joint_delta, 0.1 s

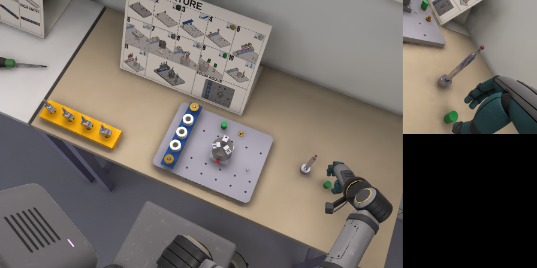R joints -78 -65 -93 93 -39 58 -47, 432 -262 58, 0 0 -100, 88 48 0, 34, tips 12 16 105, 17 63 106, 4 62 105. Torso joints 476. Base. Camera 9 -63 1126, 34 16 -93, 44 -90 1

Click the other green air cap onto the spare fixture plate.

R493488481509488476497500t500500500i500500500m500500500 B500500500
